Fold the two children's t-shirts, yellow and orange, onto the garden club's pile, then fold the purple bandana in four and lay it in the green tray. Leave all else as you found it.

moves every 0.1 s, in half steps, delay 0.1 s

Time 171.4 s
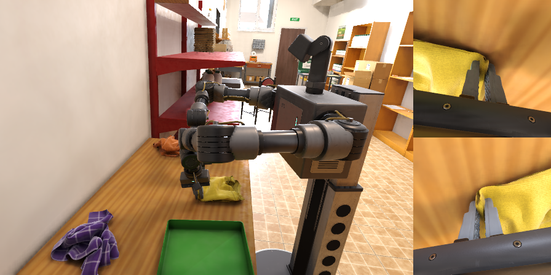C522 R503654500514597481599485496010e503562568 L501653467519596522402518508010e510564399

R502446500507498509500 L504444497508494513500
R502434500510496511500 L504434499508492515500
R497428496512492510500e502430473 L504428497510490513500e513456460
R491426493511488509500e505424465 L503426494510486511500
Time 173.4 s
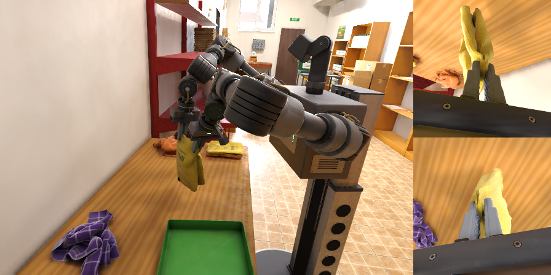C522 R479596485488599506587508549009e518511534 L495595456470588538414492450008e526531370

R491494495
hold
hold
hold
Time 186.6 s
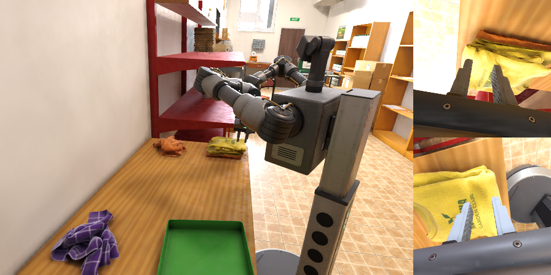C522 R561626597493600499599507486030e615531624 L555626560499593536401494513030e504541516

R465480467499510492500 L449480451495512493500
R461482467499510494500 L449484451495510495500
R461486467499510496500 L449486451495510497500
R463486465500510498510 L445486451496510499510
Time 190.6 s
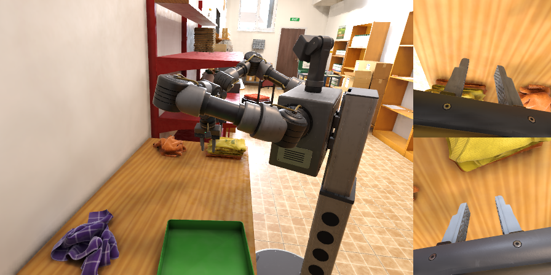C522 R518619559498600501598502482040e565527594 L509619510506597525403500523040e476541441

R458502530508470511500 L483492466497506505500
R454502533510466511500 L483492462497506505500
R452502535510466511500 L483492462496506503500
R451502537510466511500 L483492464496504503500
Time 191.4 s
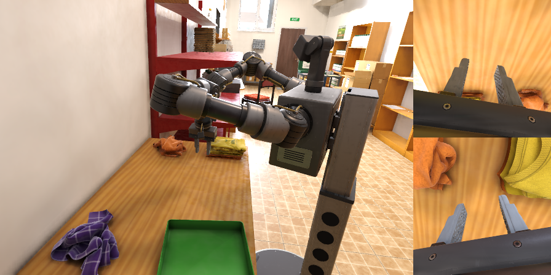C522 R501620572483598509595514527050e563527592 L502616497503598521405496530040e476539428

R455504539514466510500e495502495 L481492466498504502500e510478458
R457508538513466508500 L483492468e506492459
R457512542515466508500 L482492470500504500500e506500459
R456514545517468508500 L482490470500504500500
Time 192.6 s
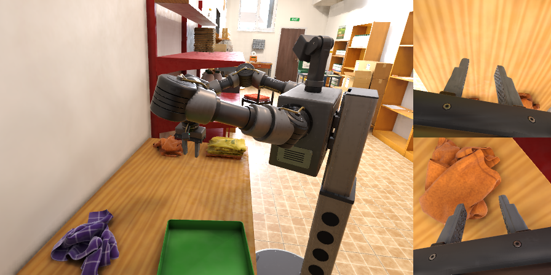C522 R474631598460589522555505583050e558542593 L490611480503598521407495536040e482537405

R476518528512484502500 L488494488500502502500
R484512518508490503500 L491496491
R491508509504494501500
hold
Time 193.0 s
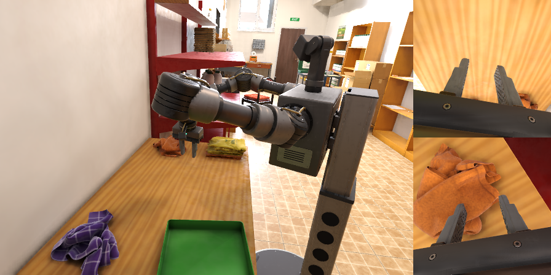C522 R470634603456587524546499589050e556549593 L488610477503598521407494537040e483535402

hold
hold
R498504502
R497510505500498500500e499518504
R493522507500496500500e497532505
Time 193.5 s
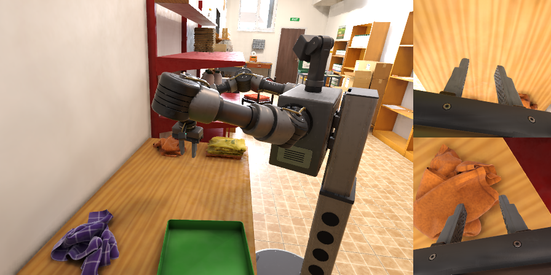C522 R469635603456586524546498589050e556549593 L488610477502598521407494537040e483535402

R490532512500496500500
R486540514500496500500
R484542512
R484544512500498500500
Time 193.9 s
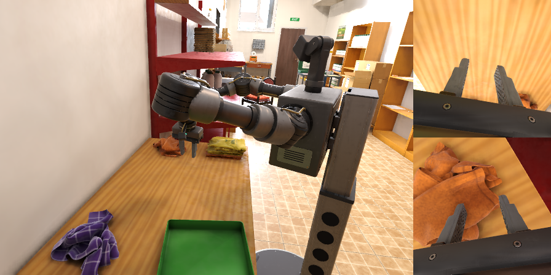C522 R467640605456587523543498590050e555556593 L488610477502598521407494537040e484535402

R483542510
R485538510
R487532506e489544481
R491524505500500500500e494538485
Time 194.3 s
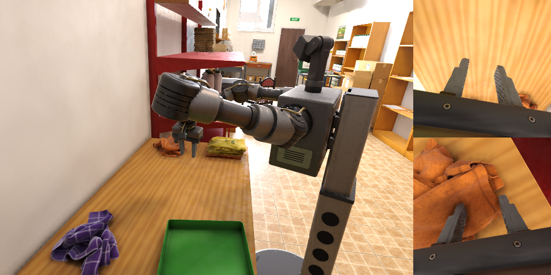C522 R464648607456587522543498590050e553564589 L488610477502598521407494537040e484535402

R494518503
hold
hold
L500500500
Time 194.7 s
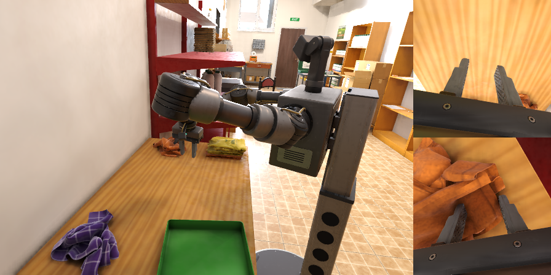C522 R463652608456587522542499591050e552570586 L488610477502598521407494537040e484535402

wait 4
R500502500500500500490
R500502500500500500490
R500502500500500500490
hold
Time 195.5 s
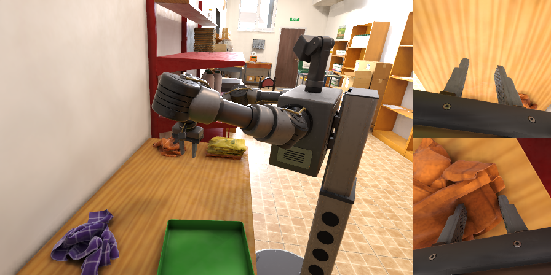C522 R463652608455587522542499591042e552570587 L488610477502598521407494537040e484535402

R500502500500502500504
hold
R500500500502500500497
hold
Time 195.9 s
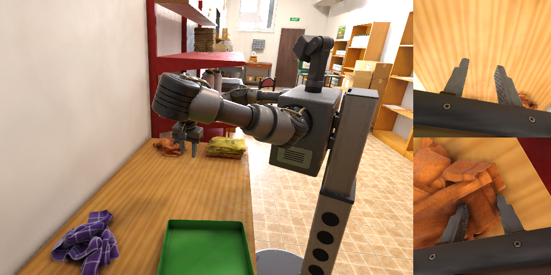C522 R463652608455587522543499590044e552570587 L488610477502598521407494537040e484535402

hold
R500502500
R500500500500500500490
R500500498
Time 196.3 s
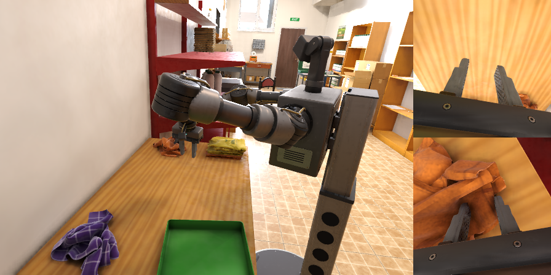C522 R463652607455587523543498590030e552570587 L488610477503598521407494537040e484535402

R498500498500500500504
hold
hold
hold
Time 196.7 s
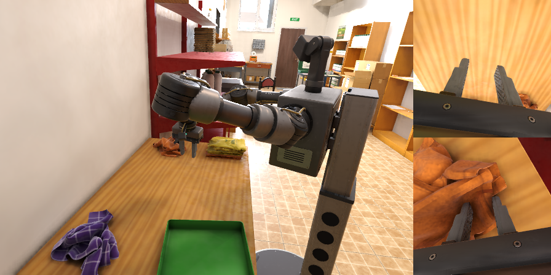C522 R462652607455587523543498590031e551570586 L488610477503598521407494537040e484535402

R500500500500500500490
R500500500500500500490
R500500498500500500490
R500500500500500500504
R500500500500500500496
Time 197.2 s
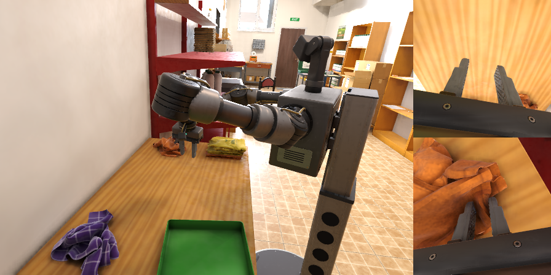C522 R462652607455587523543498590025e551570586 L488610477503598521407494537040e484535402

R500500500500500500490
R500500498500500500490
hold
R500500500500500500503
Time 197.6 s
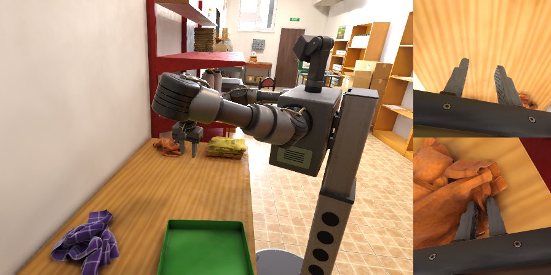C522 R462652607455587522543498591016e551570586 L488610477503598521407494537040e484535402

hold
R500500500500500500491
R502500498500500500491
R502500498500500500491
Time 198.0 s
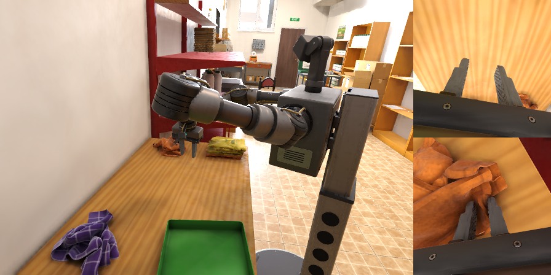C522 R462652607455587522542498591012e551570586 L488610477502598521407494537040e484535402

hold
hold
R500502500500500498497
hold
R498502498500500500500
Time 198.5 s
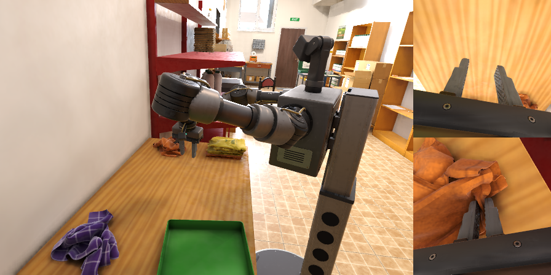C522 R462652607456587522542498591011e551570586 L488610477502598521407494537040e484535402

hold
hold
hold
hold
R500500500
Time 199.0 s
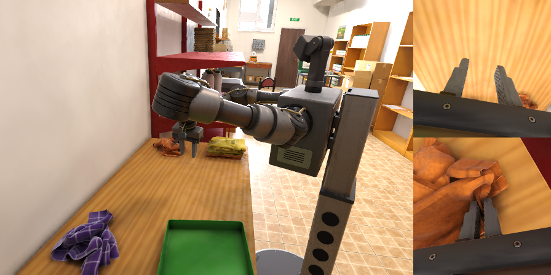C522 R462652606456587522542498591008e551570585 L488610477503598521407494537040e484535402

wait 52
R500488498
R501474494
R503452490500502500500
R504436485498502500500
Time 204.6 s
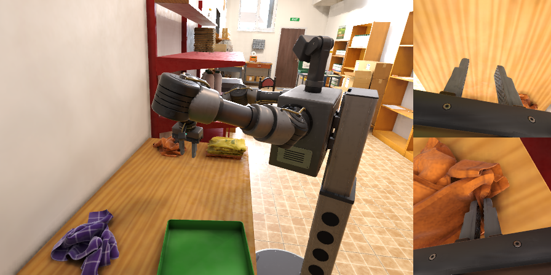C522 R462650606456587522542498591007e551568586 L488610477503598521407494537040e484535402

R505422481498504500500
R505416477498504500500
R506416471496506501500
R508416469496506501500
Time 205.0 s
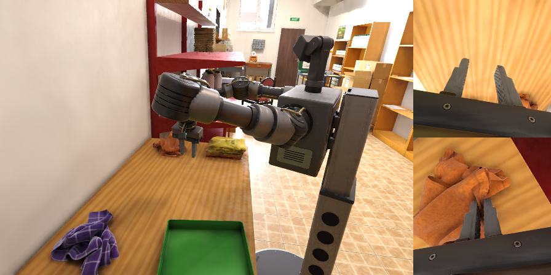C522 R463636602456587523544499590007e553557588 L488610477503598521407494537040e484535402

R509420464494508501500
R511422462494510501500
R512426456492512501500
R511426452492514501500
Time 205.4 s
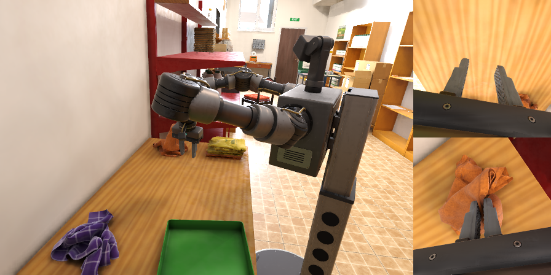C522 R464620596456587522549503587007e554546589 L488610477503598521407494537040e484535402

R513424452492514501500
R514424454492516501500
R514424454490516501500e504446473
R514426454488518502500
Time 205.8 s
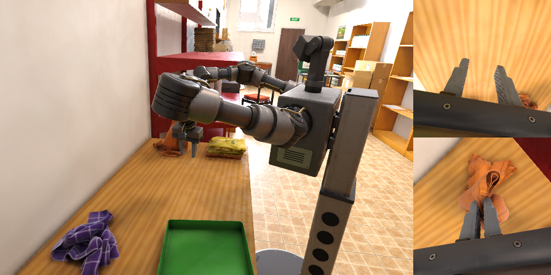C522 R467605586457588522557508582007e555537586 L488610477503598521407494537040e484535402

R516426455488520502500
R516424457488520502500
R515418464488522504500e513440464
R514416468489524506500e517432459
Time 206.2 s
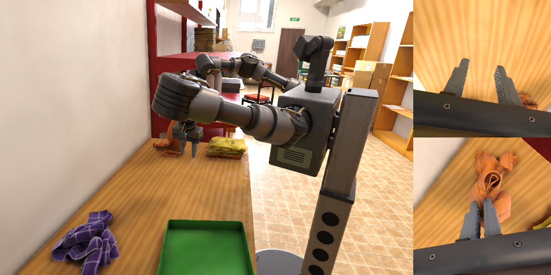C522 R470591578458589520567515573007e557527581 L488610477503598521407494537040e484535402

R514416472487528506500e518436459
R515418476485532506500e519444461
R514428482487530506500e517452463
R510440484489526506500e516460468
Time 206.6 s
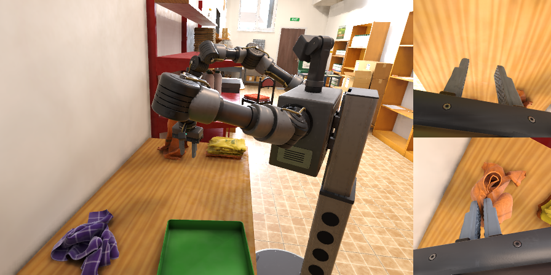C522 R472574572459589520578524557007e561515573 L488610477503598521407494537040e483535402

R509456491491520505500e511472478
R507470493492514503500
R504484497
hold
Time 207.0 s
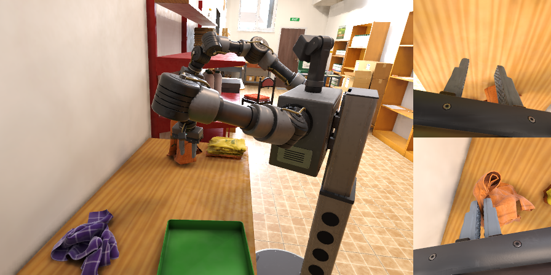C522 R474565569458589520585530543007e563509568 L488610477503598521407494537040e483535402

hold
hold
hold
hold
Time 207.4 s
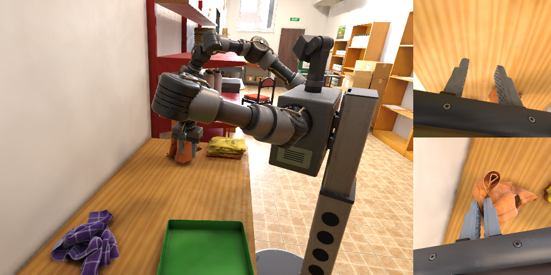C522 R474564569459589520585530543007e563509568 L488610477503598521407494537040e484535402

B500500501
B500500510
B500500524
R499500496 B500500541
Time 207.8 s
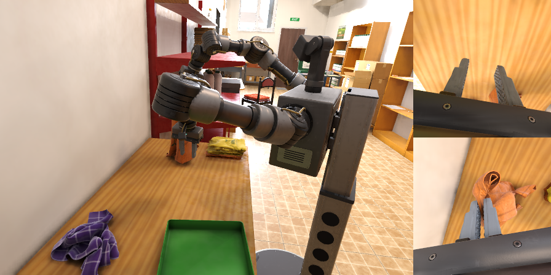C522 R473564568458589520585530543007e562509567 L488610476502598521407494536040e484535401

R499498492 L499500494 B500500554
R499498492 L501500494 B500500565
L501500496 B500500570
R502498498 L502500498500498500500 B500500571
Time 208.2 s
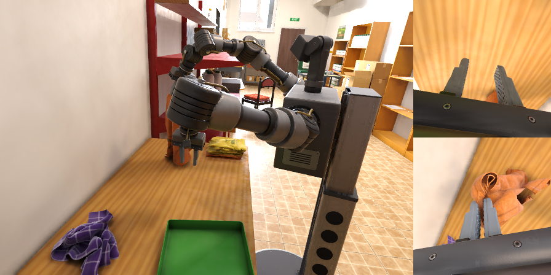C522 R462564545456589513577530556007e550509558 L490610457499598521403494522040e498535382

B500500568
B500500561
L500498502 B500500550
B500500535
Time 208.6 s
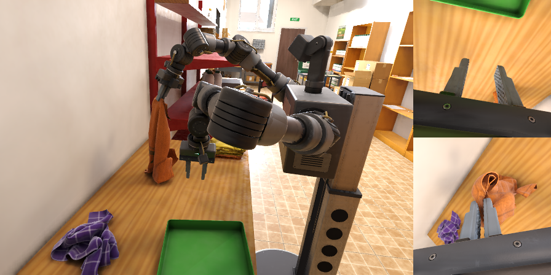C522 R452564513454589504565530570007e536509543 L498610431495598521400495501040e520535359

R499500506 B500500519
R499500508 L499500506
R499500508 L499500506
L499500504500502500500
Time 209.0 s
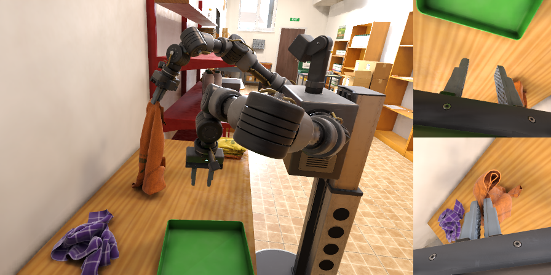C522 R450564501454589501560530574007e532509537 L501610423493598520400494494040e529535353

hold
hold
hold
hold
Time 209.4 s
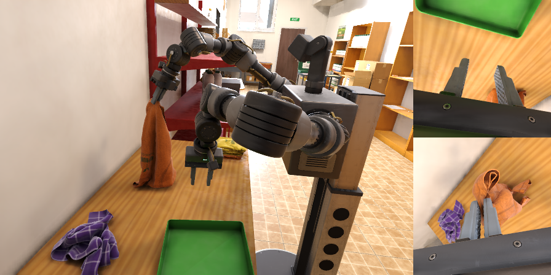C522 R450564502454589501560530574007e532509538 L501610424494598520400494495040e528535353

hold
hold
hold
hold
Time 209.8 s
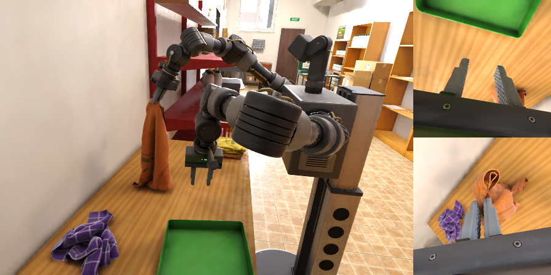C522 R450564502454589501560530574007e532509538 L501610424494598520400494495040e528535354

hold
hold
hold
hold
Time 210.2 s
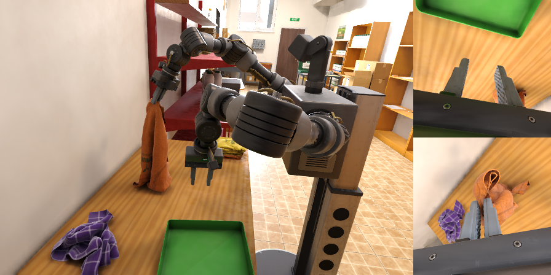C522 R450564502454589501560530574007e532509538 L501610424494598520400494495040e528535354

hold
hold
hold
hold
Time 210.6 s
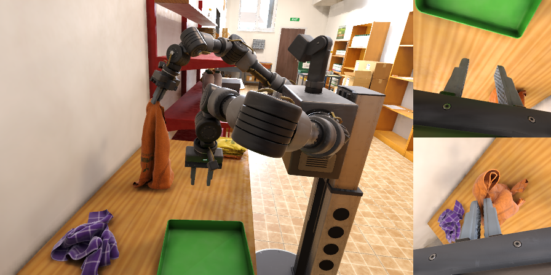C522 R450564502454589501560530574007e532509538 L501610424494598520400494495040e528535354

R506492503498504500500
R515484506496508501500
R530470510494516501500e524468515
R542462512492522501500e534454515
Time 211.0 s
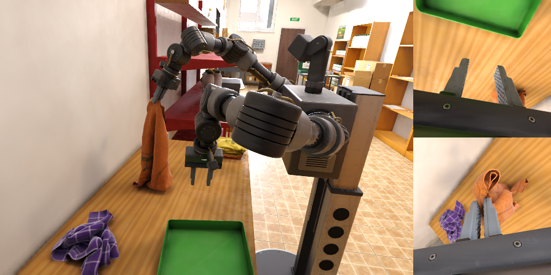C522 R451563503454589501562531572007e532508539 L501610424494598520400495495040e528535354

R549454517490528499500e541450518
R553452519488530500500e542452522
R555452519488532500500e547450522
R555454519486532502500e553448521
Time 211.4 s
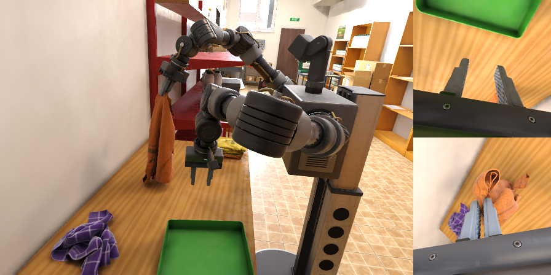C522 R460555505454589504573536558007e540499542 L501610424494598520400494495040e528535354

R557454518486534502500e549454521
R559454518484534502500e549458521
R559456514484536502500e549462521
R557458514482536502500e547466522
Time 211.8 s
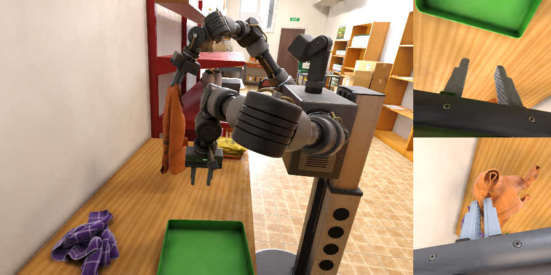C522 R471546509453588506583541537007e549490547 L501610424494598520400494495040e528535353

R558462512482536502500e549466521
R560462510480534505500e552468523
R560466510482534504500
R558468508482534504500
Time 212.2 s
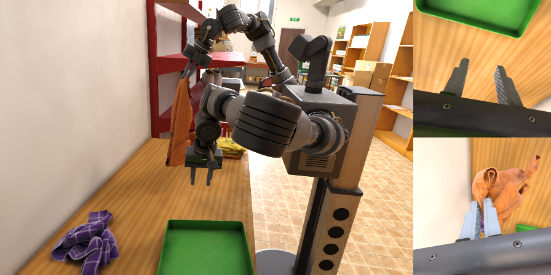C522 R482538511452588506588547511007e560483552 L501610424494598520400495495040e528535353

R549474507484530504500e539480517
R541478506484526504500e542478512
R531484504488520504500e533484507
R522488501492514501500e519492505
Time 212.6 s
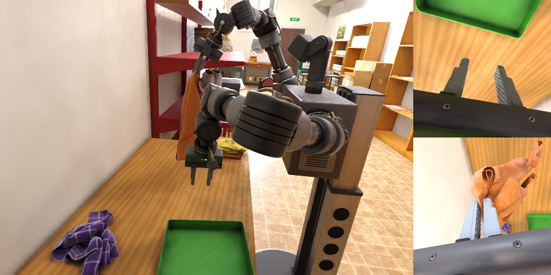C522 R492533513451587507586550487007e568479556 L501610424494598520400495495040e528535353

R512494500
hold
R500500500500500500500
hold
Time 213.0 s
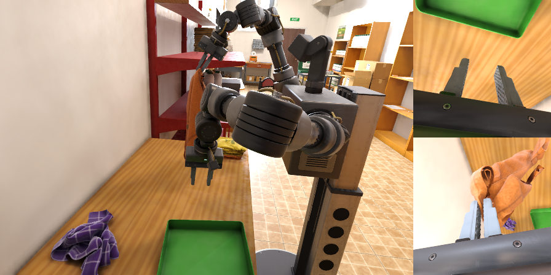C522 R495531513451587507585550480007e570478556 L501610424494598520400494495040e528535354

hold
hold
hold
hold
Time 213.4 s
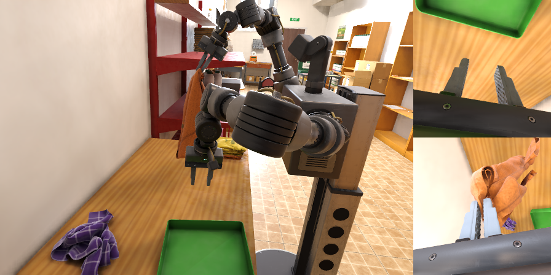C522 R495531513451587507584550480007e570478556 L501610424494598520400494495040e528535354

hold
hold
hold
hold
